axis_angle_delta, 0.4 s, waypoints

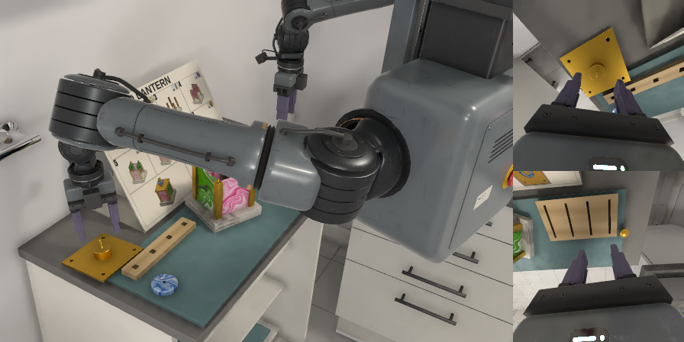R 561 -267 169, 0 0 -100, 37 -93 0, 44. L 547 322 81, -10 -3 -99, -40 -91 7, 60. Camera -307 769 824, 58 -62 -53, -71 -70 6

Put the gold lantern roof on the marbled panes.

right position: 1.3 -8.3 -0.8; rotation: 0.02 0.00 1.00 8.0
left position: 0.0 0.0 0.0
